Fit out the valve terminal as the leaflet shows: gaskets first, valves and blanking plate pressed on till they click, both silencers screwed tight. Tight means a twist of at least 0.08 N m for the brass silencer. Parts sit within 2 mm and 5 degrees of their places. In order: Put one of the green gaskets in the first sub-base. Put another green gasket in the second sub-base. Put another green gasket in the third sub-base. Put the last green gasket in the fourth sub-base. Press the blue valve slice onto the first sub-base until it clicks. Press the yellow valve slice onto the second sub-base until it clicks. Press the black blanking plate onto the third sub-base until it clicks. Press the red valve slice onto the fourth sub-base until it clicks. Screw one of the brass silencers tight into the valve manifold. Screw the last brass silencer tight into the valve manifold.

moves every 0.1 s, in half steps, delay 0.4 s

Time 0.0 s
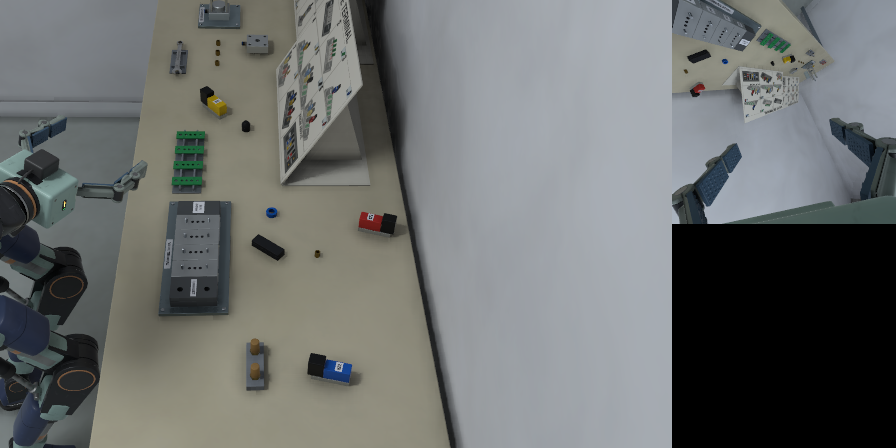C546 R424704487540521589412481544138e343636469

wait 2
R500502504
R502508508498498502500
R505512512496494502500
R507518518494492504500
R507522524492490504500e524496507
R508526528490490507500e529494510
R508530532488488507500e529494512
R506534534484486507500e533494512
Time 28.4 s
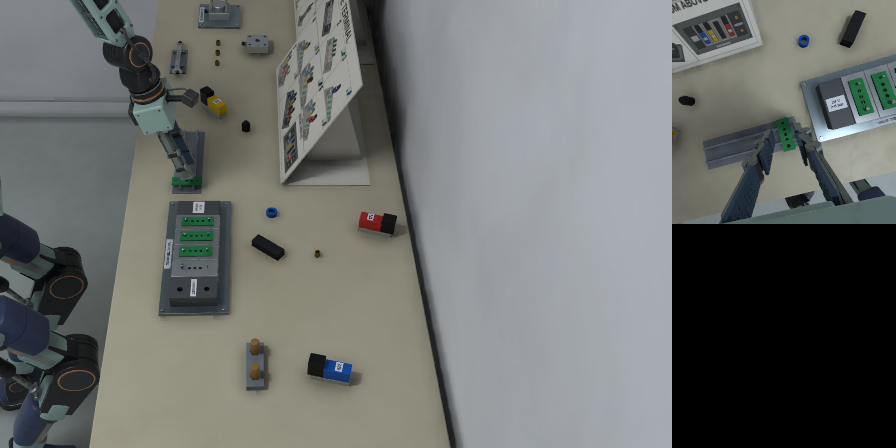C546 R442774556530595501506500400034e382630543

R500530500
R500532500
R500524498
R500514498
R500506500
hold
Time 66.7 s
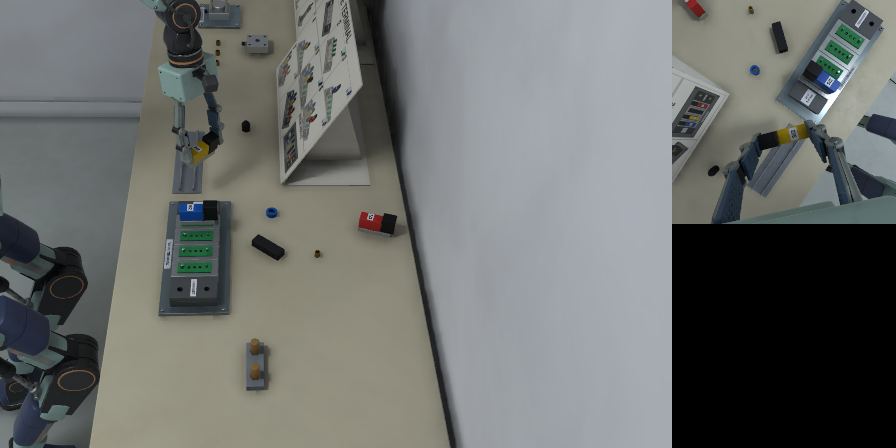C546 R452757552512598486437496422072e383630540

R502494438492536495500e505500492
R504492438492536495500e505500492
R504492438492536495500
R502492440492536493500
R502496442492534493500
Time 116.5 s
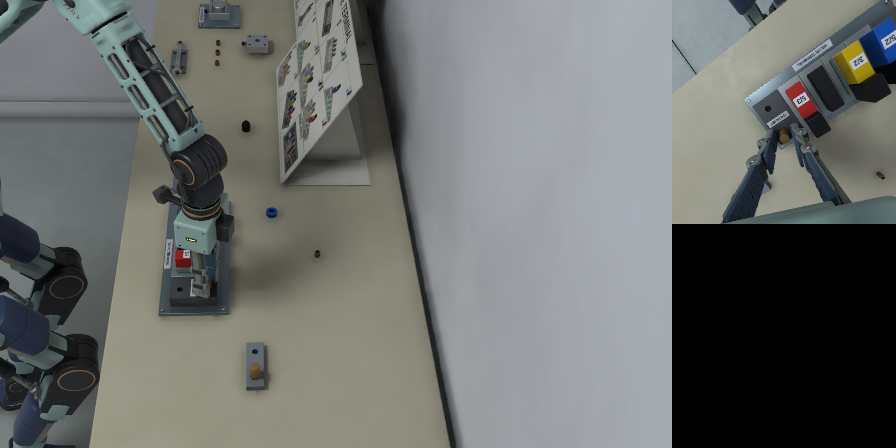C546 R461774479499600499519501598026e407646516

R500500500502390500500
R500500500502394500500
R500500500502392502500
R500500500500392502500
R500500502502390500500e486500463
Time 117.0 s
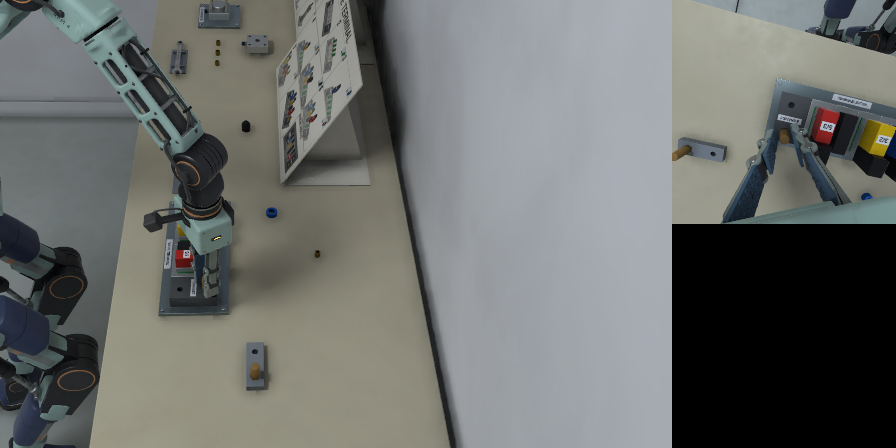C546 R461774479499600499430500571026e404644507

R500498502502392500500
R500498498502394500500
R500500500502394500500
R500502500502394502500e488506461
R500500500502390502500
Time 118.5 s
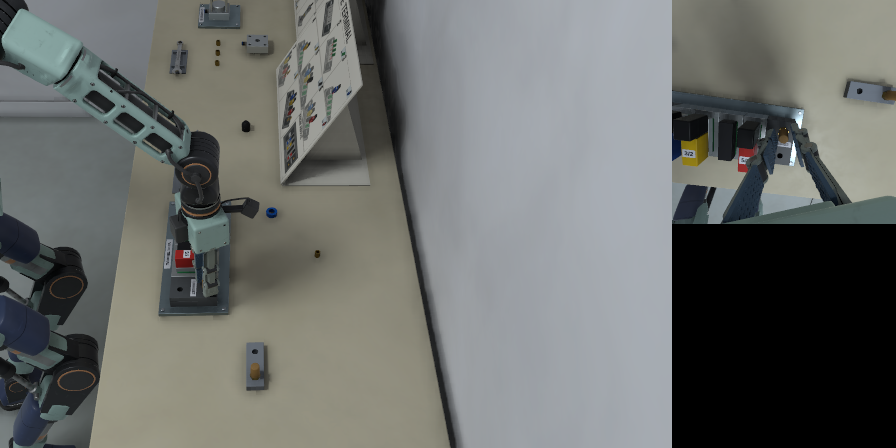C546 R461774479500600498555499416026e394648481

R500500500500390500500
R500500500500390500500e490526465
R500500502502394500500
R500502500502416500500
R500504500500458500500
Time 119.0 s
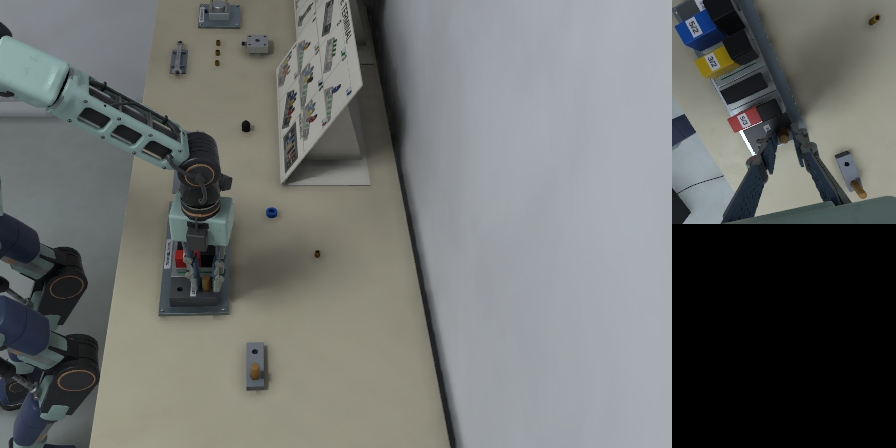C546 R461774479499600499599501513026e390654470

R500506500
R500506500
R500504500
hold
hold
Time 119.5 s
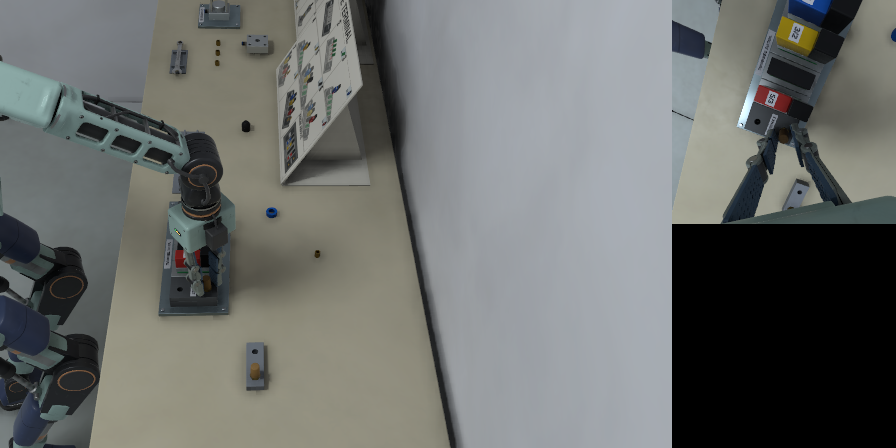C546 R461774479499600499575502566026e389658465

R500500500500500500475
hold
hold
hold
hold
hold
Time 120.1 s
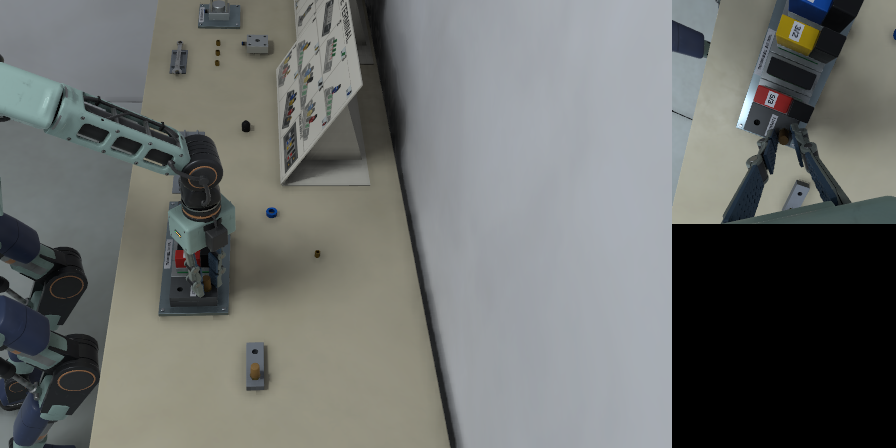C546 R461775479499600499575501566022e389658464

R500500500500508500500
R500500500500544500500
R500502500500584500500
R500502500498604500500e510478527
R500502500498608500500
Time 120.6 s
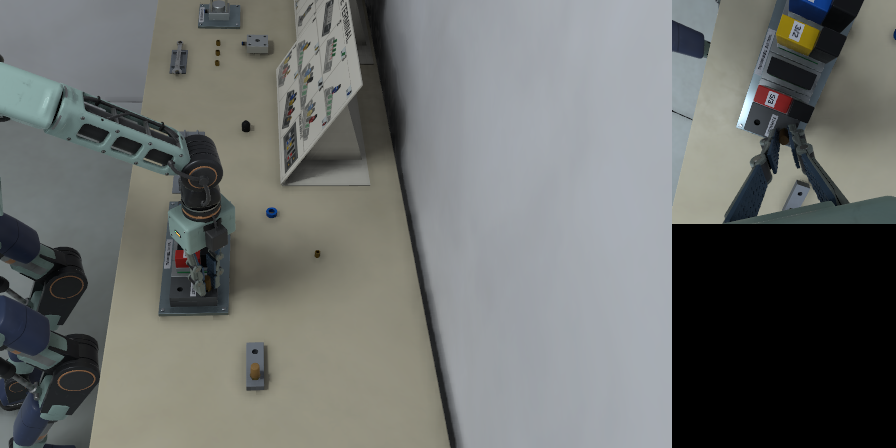C546 R461775479499600499577501564017e389658465

R500502500498608500500
R500502500498608500500
R500502500498610500500
R500502500498608500500e512486533
R500502500498608500500
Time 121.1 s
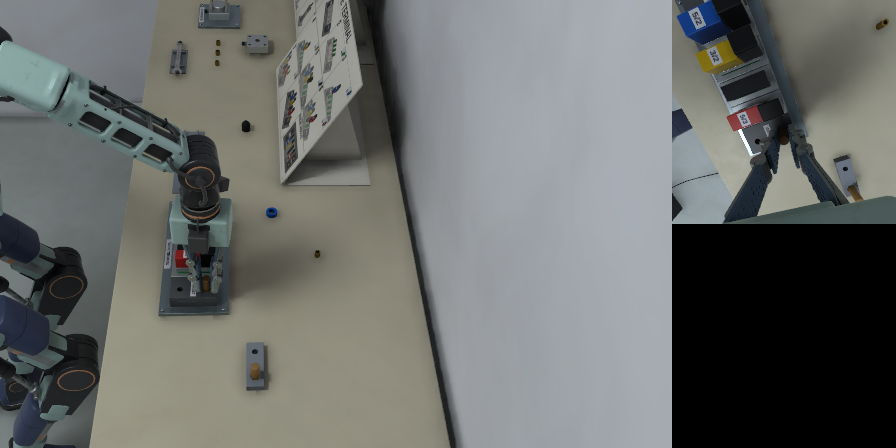C546 R461775479500600499599500489017e391654470

R500502500498608500500
R500502500498608500500
R500504500498608500500
R500504500498608500500
R500504500498606500500e514494533
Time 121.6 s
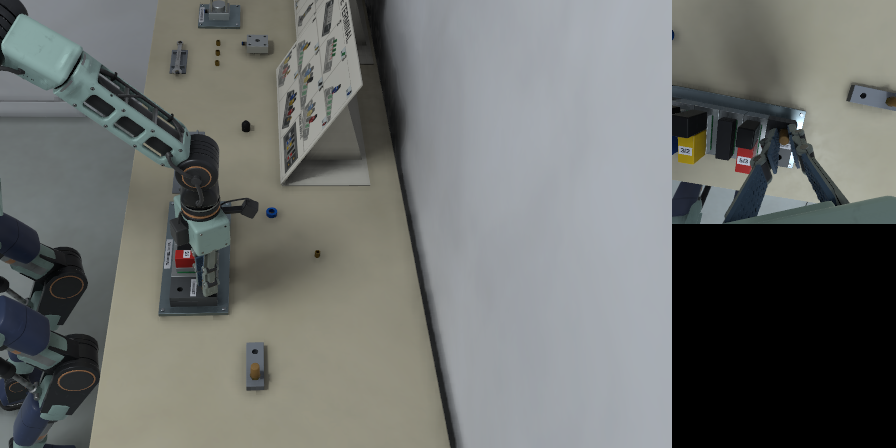C546 R461775479500600499542499409017e394649480

R498504500498606500500
R498504500498608502500
R500504500498610502500
R498504500496608502500
R498504500496608500500e514500533
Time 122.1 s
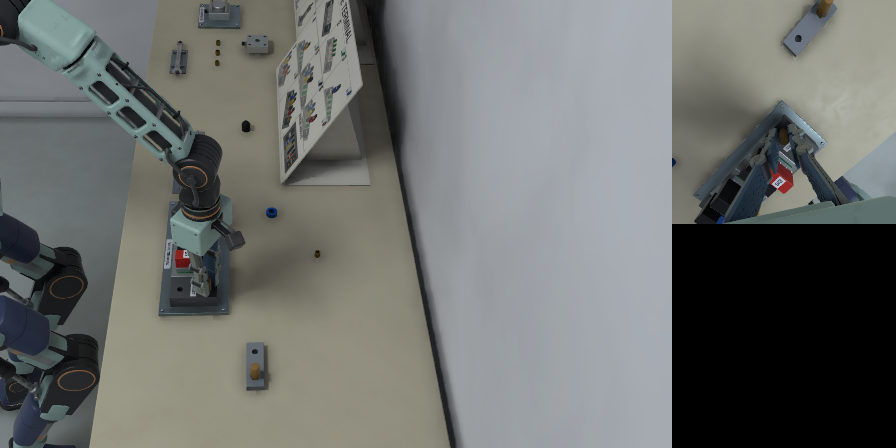C546 R461775479500600499438499422017e398645492

R498504500498608500500
R500504500498610500500
R500504500498608500500
R500504500498610500500
R500504498498610500500
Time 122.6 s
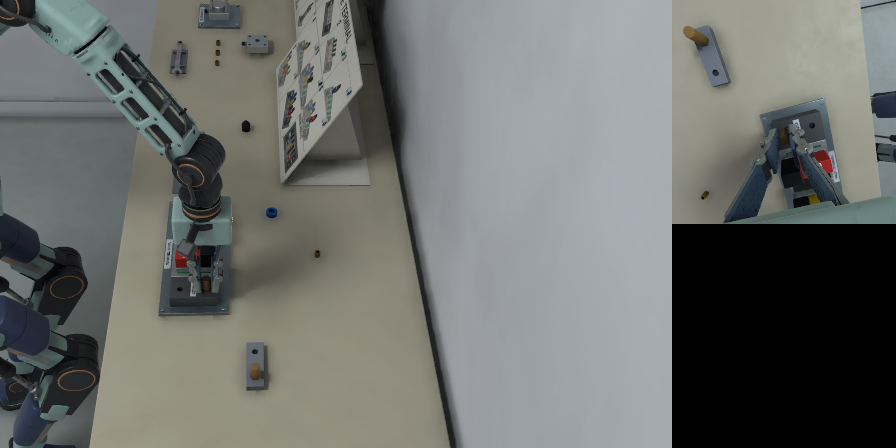C546 R461775479499600499401499513017e402644501

R500504498498608500500e512506529
R500502500498608500500
R500502498498608498500
R502502498498602498500
R502502498498566500500
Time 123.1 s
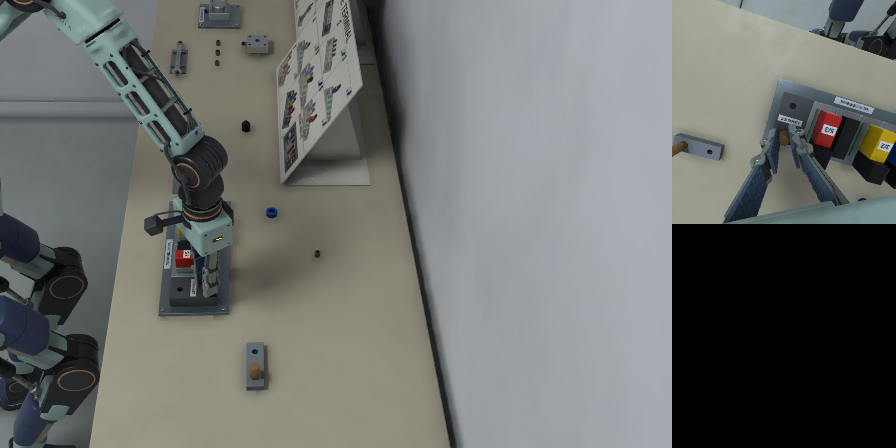C546 R461775479498600499458500591017e406645510

hold
hold
hold
R500502498500500500514
R500502498500500500510
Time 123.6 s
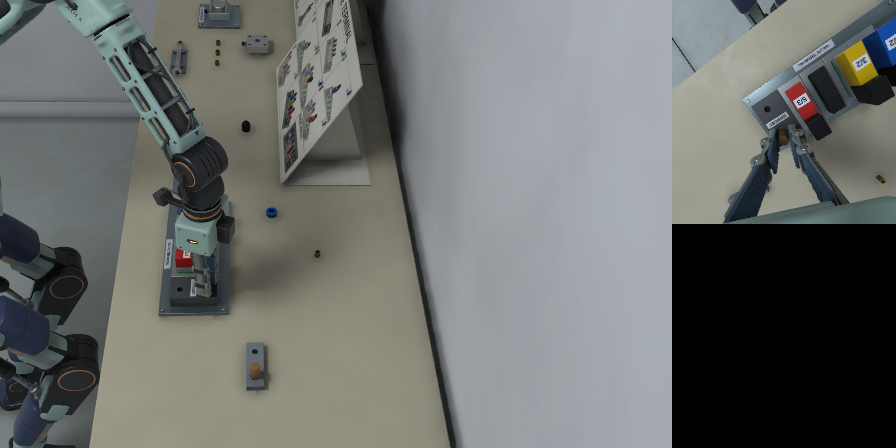C546 R461775480499600499526501597017e408647517

hold
hold
R500502502500478500500
R500502502500442500500
R498502500500416502500
R498502500502406502500e488492465
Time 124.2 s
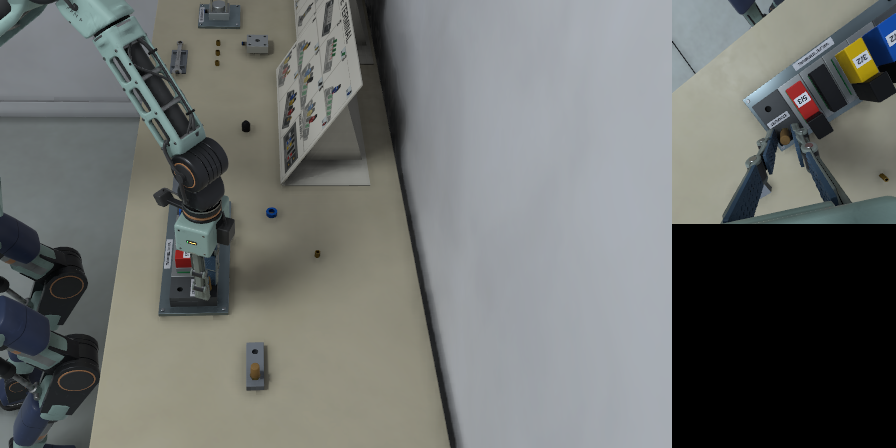C546 R461775479499600499526501596027e408647517

R498502500502406500500
R498502498502406500500
R500502502502406500500
R502502502500406502500
R502500502500408502500
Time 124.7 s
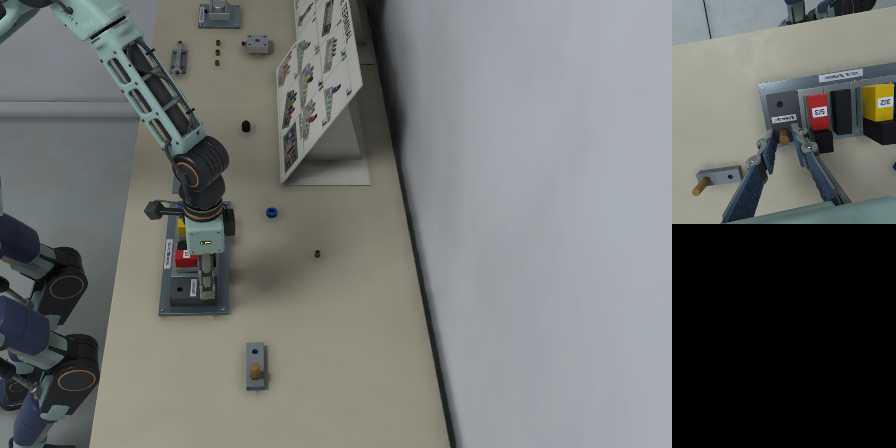C546 R461775479498600499473501596027e406646512

R502500502502408502500e488500467
R500500500502428500500
R500500500502464500500
hold
hold
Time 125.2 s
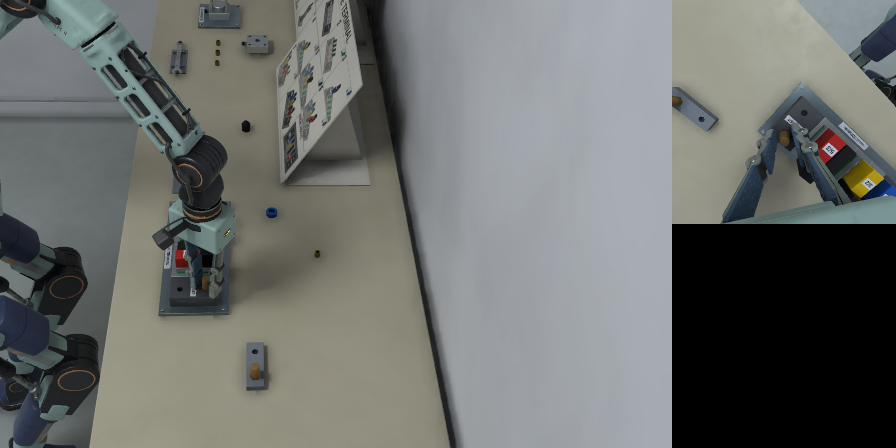C546 R461775479498600498405499532027e403645503

hold
R500476500
R500452498500500500500
R504436492500492500500
R509438483500482500500
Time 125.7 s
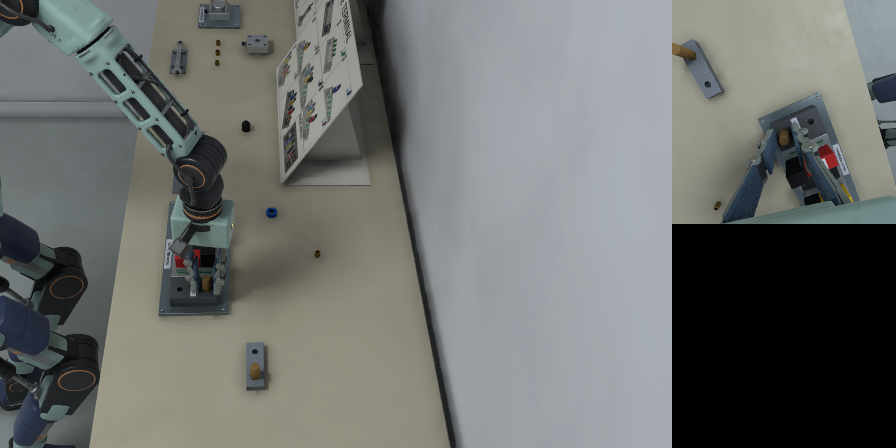C546 R461775479498600498400498508027e402645501

R515460477500472500500
R518486471500466500505
R520500467502462500500
R520502467502460500500
R518502467500460500500
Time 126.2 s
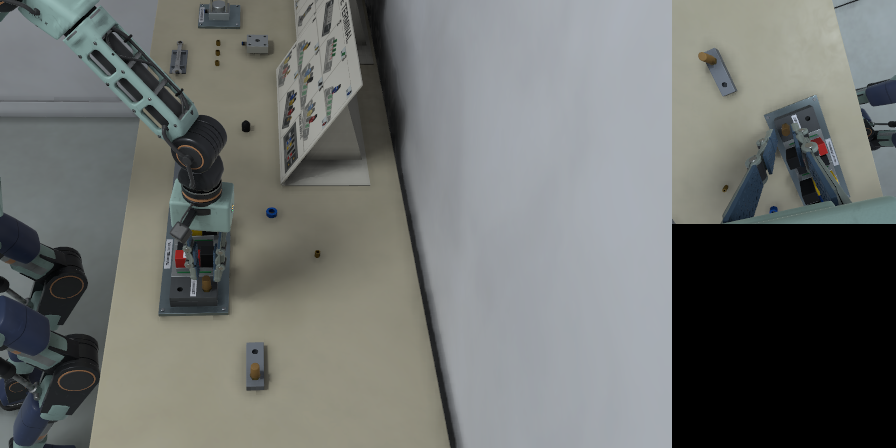C546 R462763478499600498400499501027e397640502

R520504469500462500500
R520502467500462500500
R520502467500462500500
R520502467500462498500
R518504467502462498500
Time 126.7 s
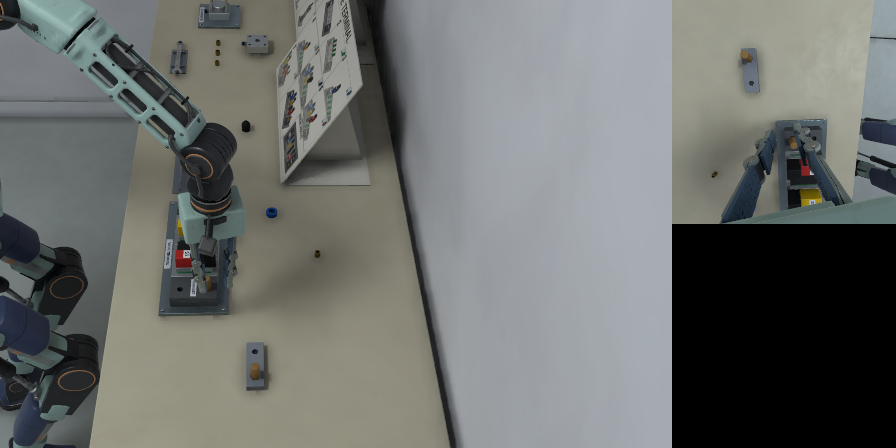C546 R466761469499600499406498467032e399644495

R518504467502462500500e504524466
R520502467500462500500e504524468
R520502469500462498500
R518502469500462498500
R520502467500462498500
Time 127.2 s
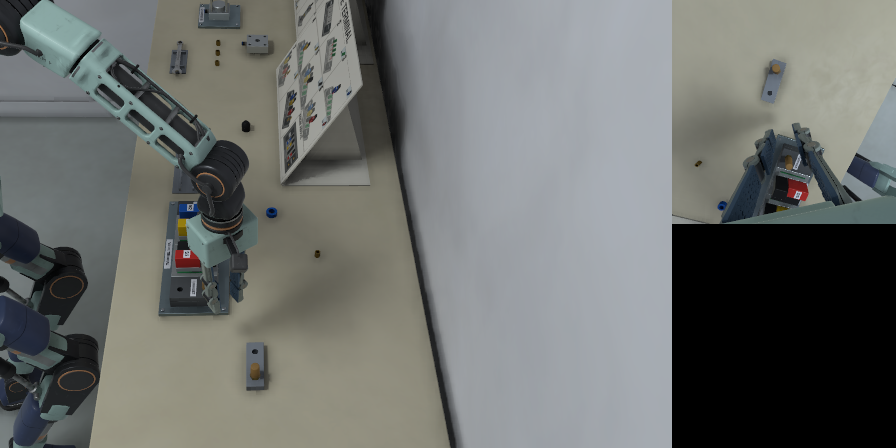C546 R472762460499600499424499435032e401649488

R520504467500462500500
R520504467500462500500
R518502467500462498500
R518502469500462498500
R518504467500462498500
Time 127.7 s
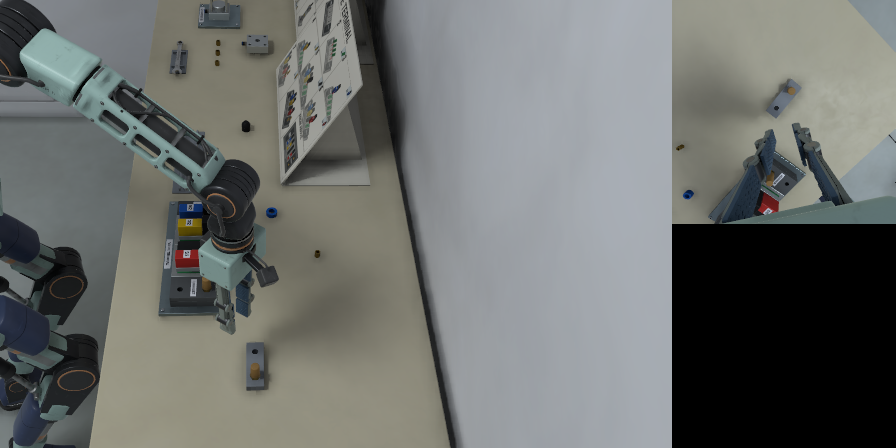C546 R477762450500600499455499411032e403658479

R520510467500462498500
R518516469500464498500
R513528479500474500500
R507534488500484500500
R504526496
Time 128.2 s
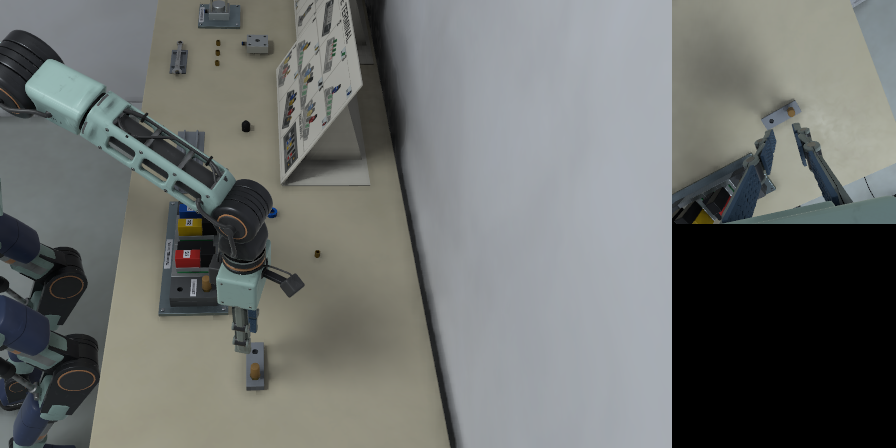C546 R482763442500600500486500401032e405665474

R502510498
hold
hold
R504518500498500500500
R506536500
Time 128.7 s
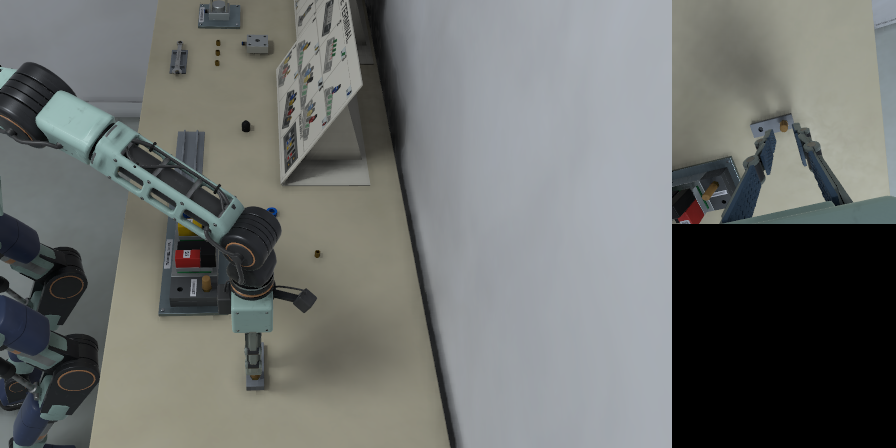C546 R485770437500600500507500400032e408675471

R504544502498500500500
R500538500
R500522500
hold
hold
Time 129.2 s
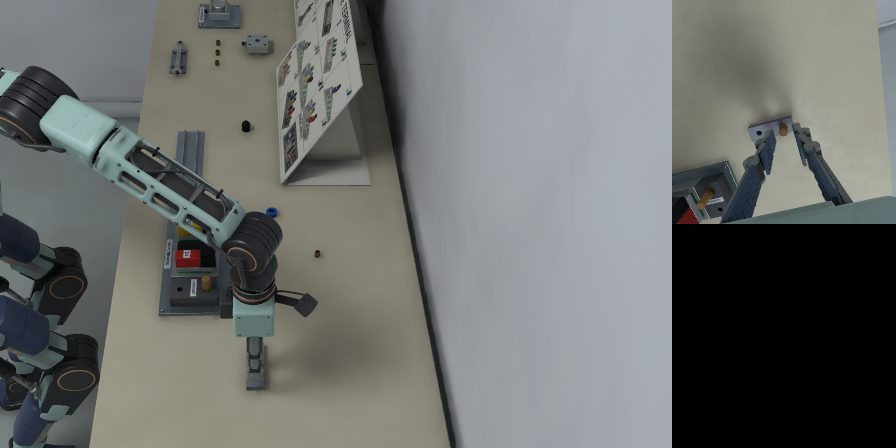C546 R486775437500600499507499400032e410678471

R498500500500500500468
hold
hold
hold
hold
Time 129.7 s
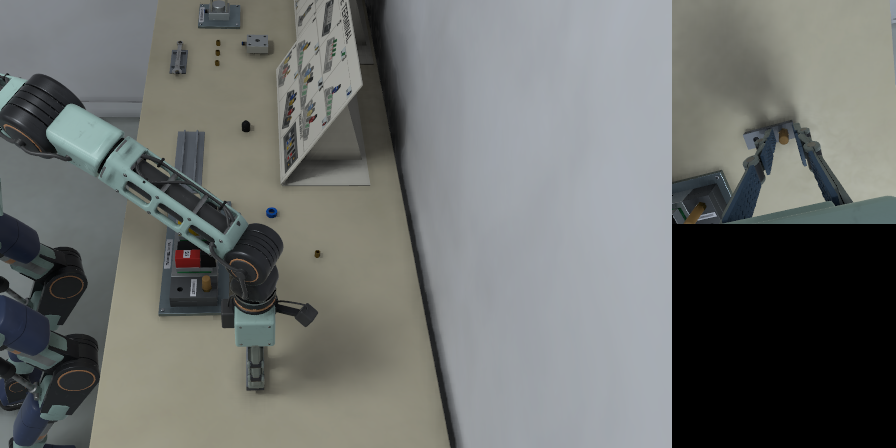C546 R486779437500600499507499400032e410679471

hold
hold
hold
hold
hold
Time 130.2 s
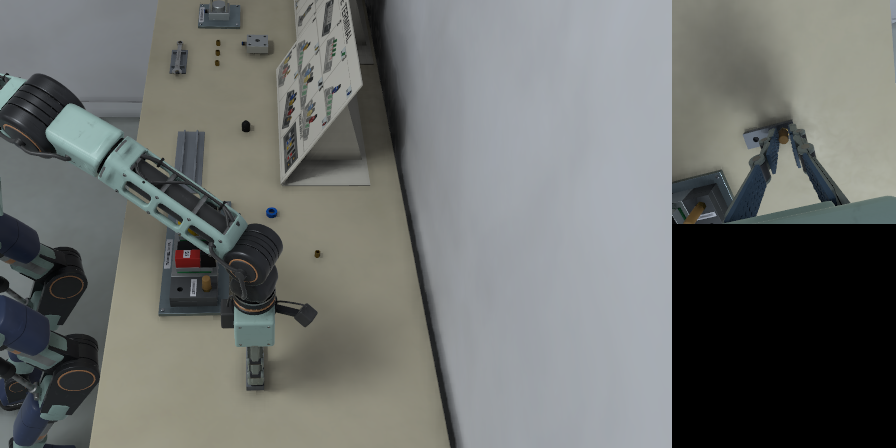C546 R485779437500600499507499400015e410679471

R500476500
R496452504
R479440523
R461448545e458420509
R444460562
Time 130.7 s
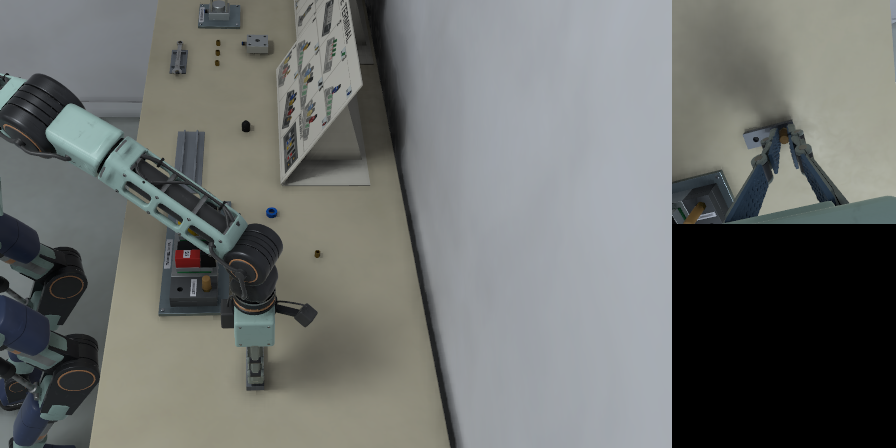C546 R485779437500600499507499400014e410679471

R432474574
R429482579
R427482581
R427480579
R429482577
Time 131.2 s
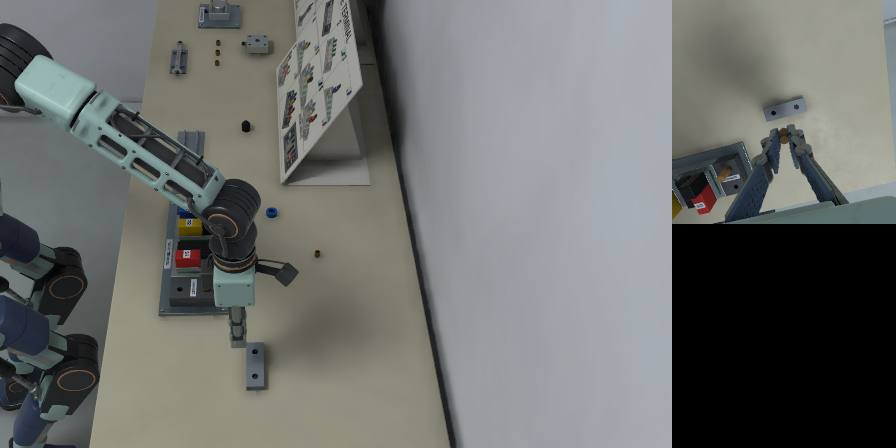C546 R476766447501600498507498400014e402661474

R432486574
R438494570
R457514547
R478536525
R491544511
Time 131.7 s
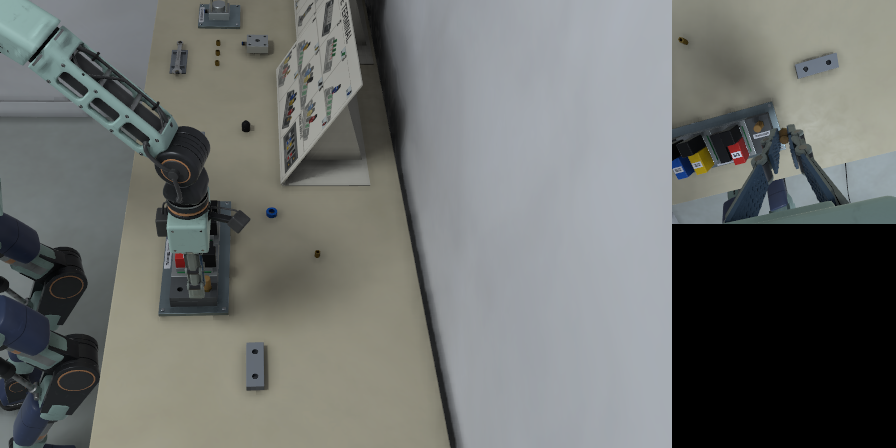C546 R455761471501600498507498400014e386638487

R498540502
R500524500
hold
R500500500
hold
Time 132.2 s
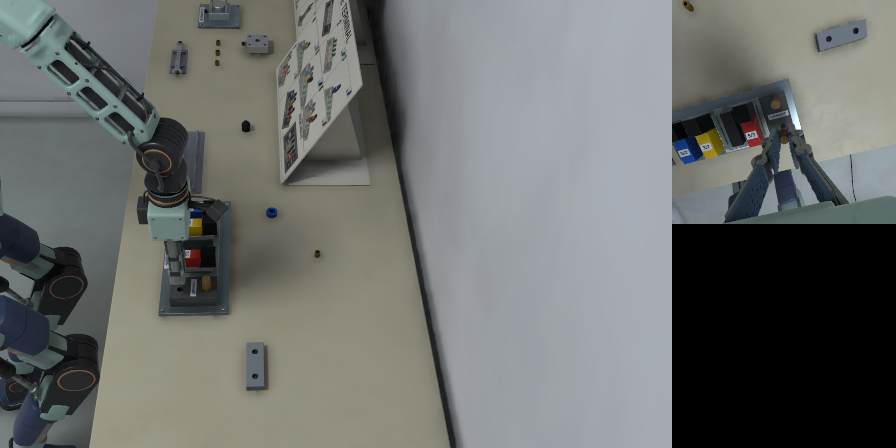C546 R449768478500600499507499400014e386637489

hold
R500508500
R498514502e505508492
R498516502e506508494
R500512500e506506496
Re504504498
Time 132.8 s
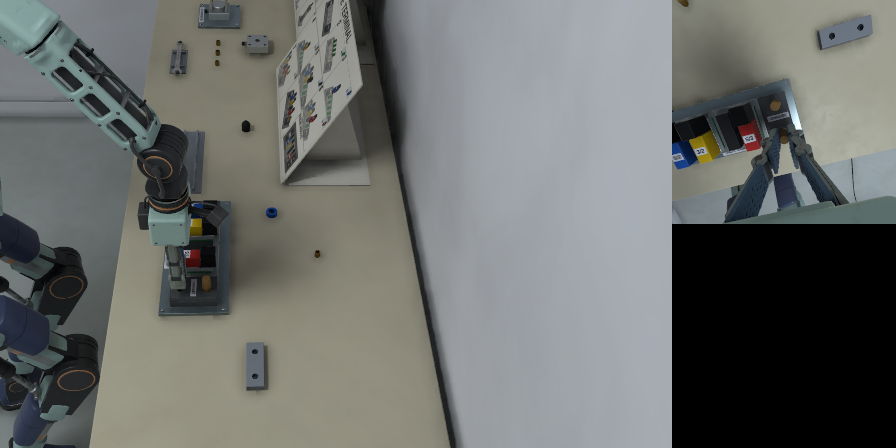C546 R449770478500600499507499400014e388638488

hold
R502506500500500500500
hold
R500506500500508500500
R500508500500544500500
R500508500500582500500
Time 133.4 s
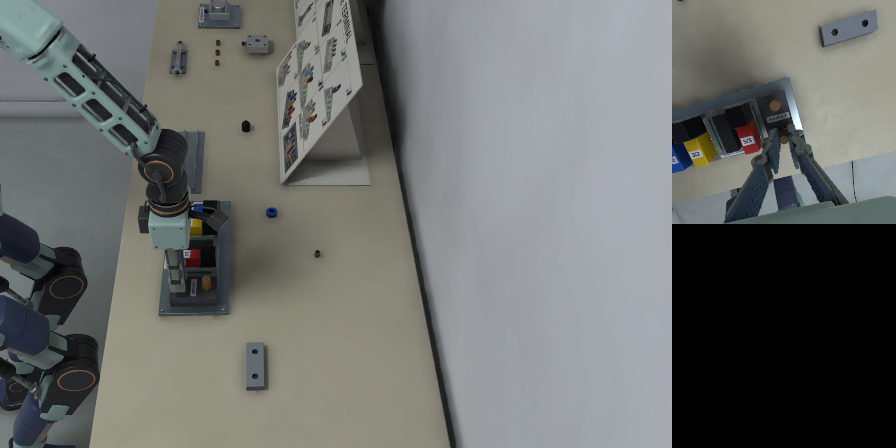C546 R448772478500600499507499400014e389639488

R500508502498600500500
R498506500498604500500
R498500498500606500500e512496527
R498500498500604500500
R498500500498606500500
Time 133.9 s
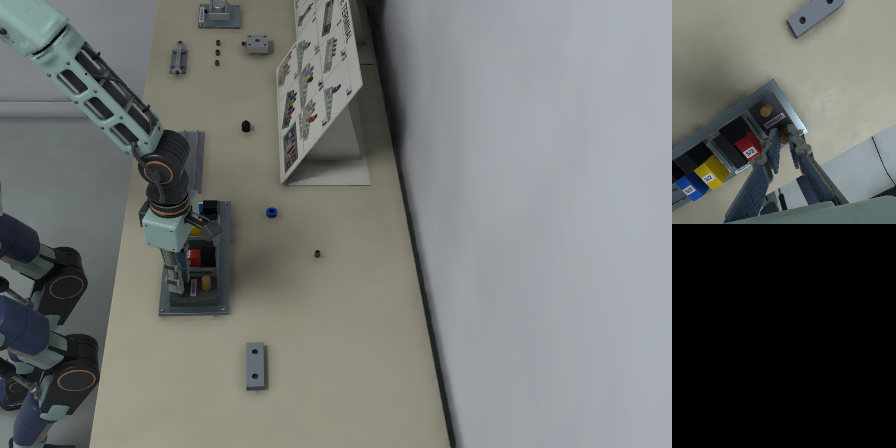C546 R449773478500600498458498409014e391639493

R498500500498604500500
R498502498498606500500
R498502498500604500500e512502525
R498502498498604500500
R498502498498604500500
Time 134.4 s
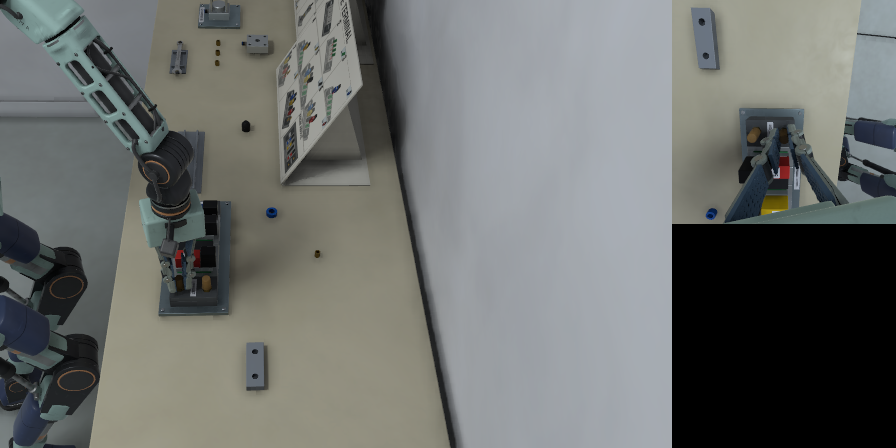C546 R449773478500600498403499475014e394638499

R498502498498604500500
R498502498498604500500e512504529
R500502498498604500500
R500502498498604500500
R500502498498604500500
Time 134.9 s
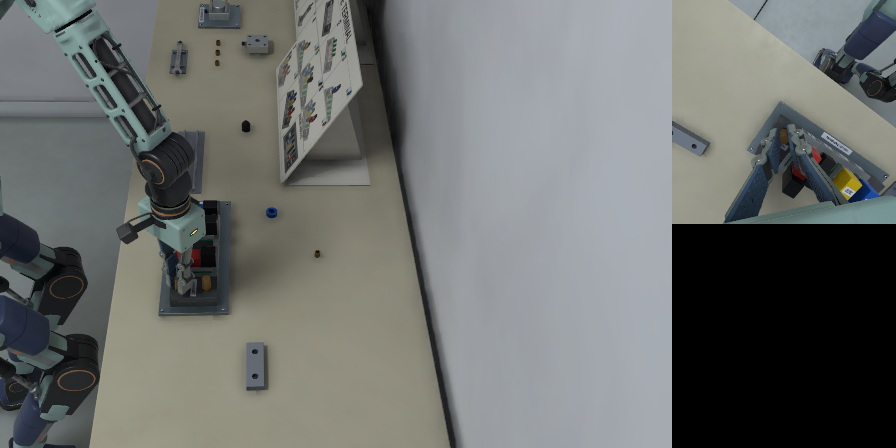C546 R449773479499600499425500566014e398639507

R500502496498596500500
R500502496498560500500
R500502496498522500500
hold
hold
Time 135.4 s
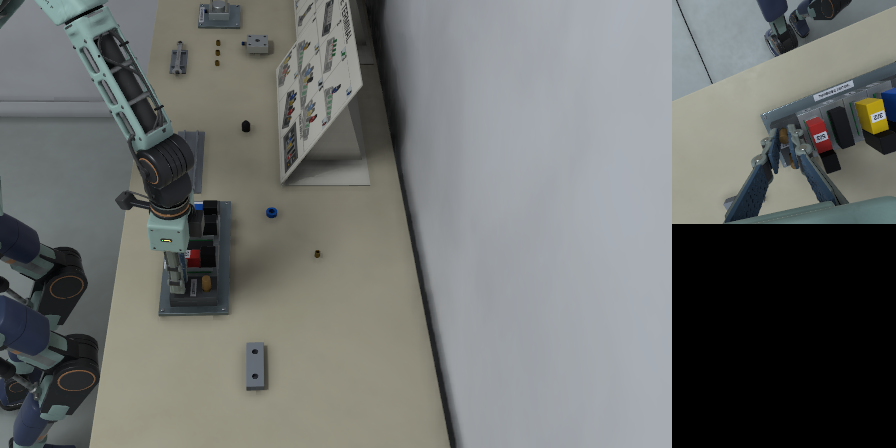C546 R449773479500600500521500598014e402641517

R500502496498498500515
R500502496498498500509
hold
hold
R500500502500476500500
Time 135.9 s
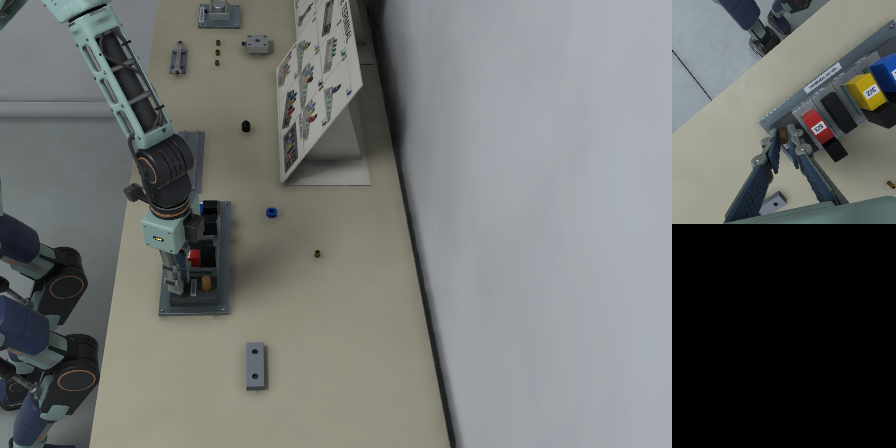C546 R449773479500600500531500595016e402641518

R500500500500432502500e491494477
R500500500500402502500
R502498500500394500500
R500500500500392500500
R498500500502392500500
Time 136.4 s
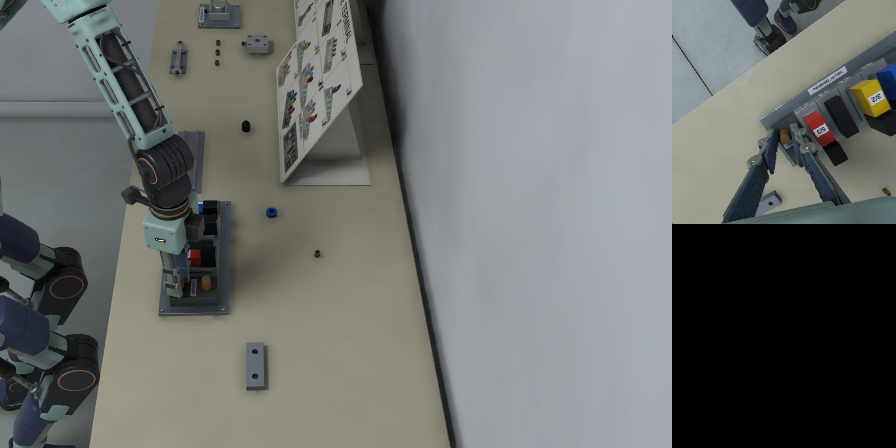C546 R448773479499600500517501599024e402641518

R500500500502390502500
R500498500500394500500e486496463
R502500502500394500500
R500500500502392500500
R500500500502392502500
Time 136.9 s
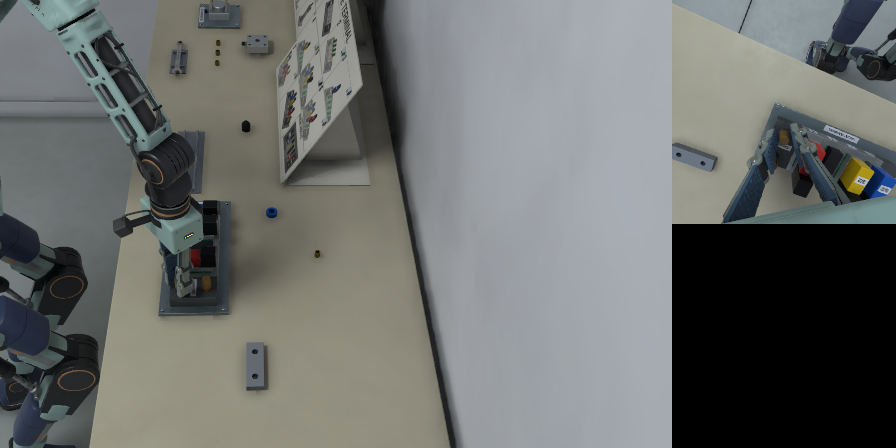C546 R448773478499600499426500567024e398639509

R500500500502390502500
R500500502500392500500
R500500500500394500500
R500500500502392500500
R500500500502390500500e483506459
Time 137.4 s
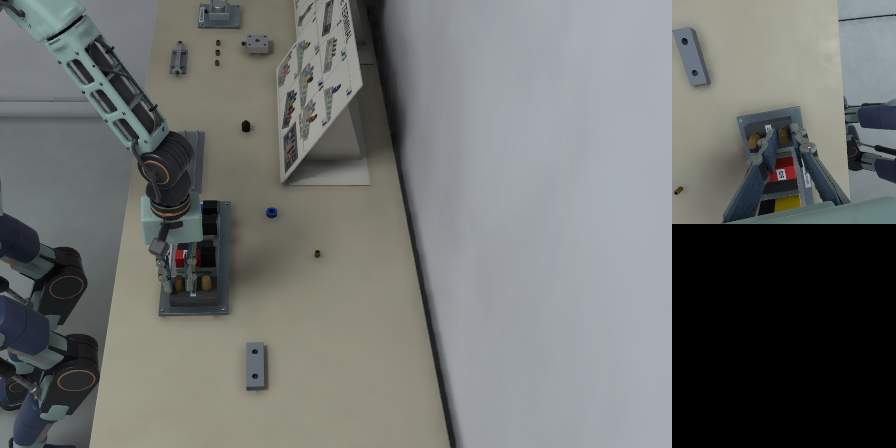C546 R449773478499600498404499473024e395638501

R500500500500392500500
R500498500500392500500
R500500502502392502500
R500500500502394502500
R502500500500394500500e483512459
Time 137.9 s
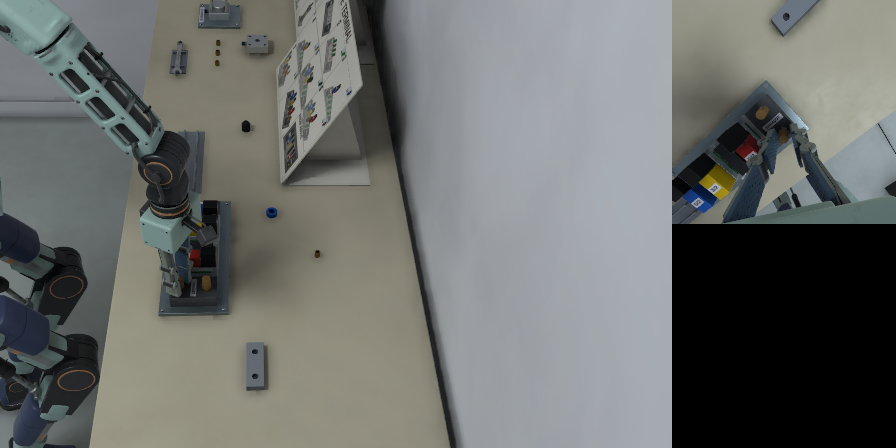C546 R448773478500600498482498402024e390639490

R500500500500392498500
R498500500502392500500
R500500500500392500500
R500500500500392500500
R500500502500392500500
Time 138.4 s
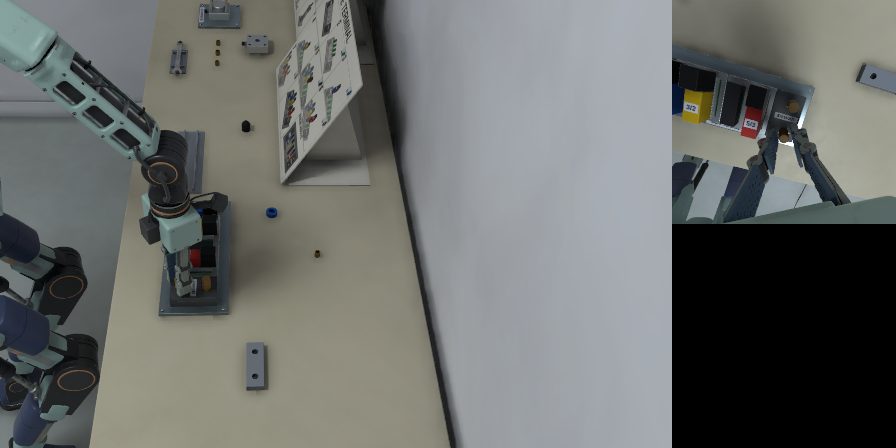C546 R449773478500600498567499426024e387641482

R500500500500394500500
R500500500502392500500e485528459
R500500500502418500500
R500500498500460500500
hold
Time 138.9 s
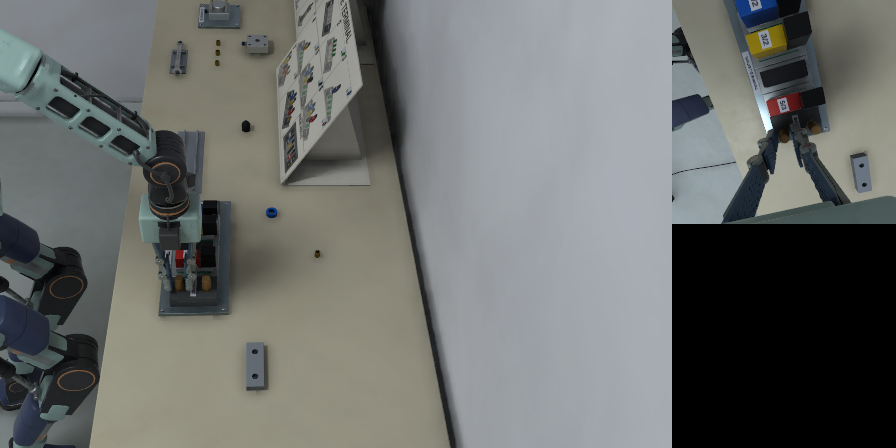C546 R449773478500600499598500518024e383646472

hold
R500500500500500500477
hold
hold
hold
